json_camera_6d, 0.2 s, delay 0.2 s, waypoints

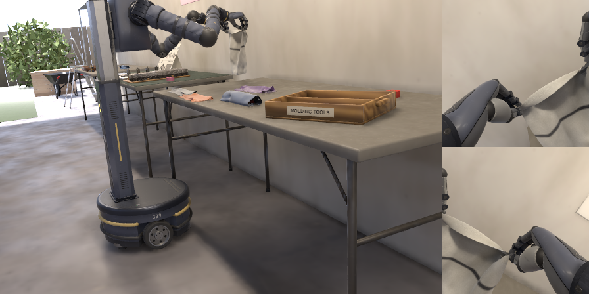R 123 -675 2414, 51 64 57, 67 -71 19, 0, tips 16 45 122, 21 54 125, 4 55 126, -13 50 122, -27 51 109. L 37 -714 2597, 63 70 33, -71 70 -13, 0, tips 15 -40 126, 21 -54 126, 3 -49 127, -13 -47 122, -27 -49 109. Base. Camera 1086, -8 -97 -25
{"right": {"position": [0.123, -0.675, 2.414], "rotation": [-0.531, -0.286, 0.798, 0.674, -0.713, 0.193], "gripper": 0.000, "thumb": [0.016, 0.045, 0.122], "index": [0.021, 0.054, 0.125], "middle": [0.004, 0.055, 0.126], "ring": [-0.013, 0.050, 0.122], "little": [-0.027, 0.051, 0.109]}, "left": {"position": [0.037, -0.714, 2.597], "rotation": [0.318, 0.149, -0.936, -0.707, 0.696, -0.129], "gripper": 0.000, "thumb": [0.015, -0.040, 0.126], "index": [0.021, -0.054, 0.126], "middle": [0.003, -0.049, 0.127], "ring": [-0.013, -0.047, 0.122], "little": [-0.027, -0.049, 0.109]}, "base": [0.000, 0.000, 0.000]}

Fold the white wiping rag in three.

{"right": {"position": [0.126, -0.673, 2.415], "rotation": [-0.531, -0.286, 0.798, 0.674, -0.713, 0.193], "gripper": 0.000, "thumb": [0.017, 0.053, 0.118], "index": [0.020, 0.047, 0.122], "middle": [0.004, 0.050, 0.123], "ring": [-0.013, 0.050, 0.122], "little": [-0.028, 0.052, 0.109]}, "left": {"position": [0.039, -0.713, 2.599], "rotation": [0.318, 0.149, -0.936, -0.707, 0.696, -0.129], "gripper": 0.000, "thumb": [0.017, -0.062, 0.117], "index": [0.020, -0.040, 0.121], "middle": [0.004, -0.042, 0.123], "ring": [-0.013, -0.048, 0.122], "little": [-0.028, -0.049, 0.109]}, "base": [0.000, 0.000, 0.000]}
